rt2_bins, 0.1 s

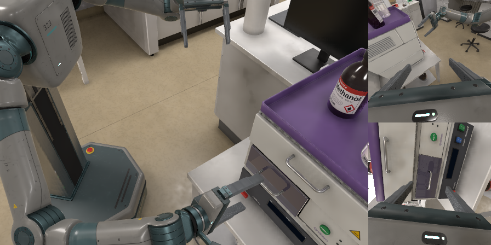R 754 -341 1023, 68 66 -30, -21 -21 -95, 110. L 574 109 1170, 24 -76 -60, -96 -27 -4, 128. Camera 651 -751 1748, -11 65 -75, 98 18 1

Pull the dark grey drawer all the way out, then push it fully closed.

0 123 123 130 128 128 128 0 128 128 128 128 128 128 0
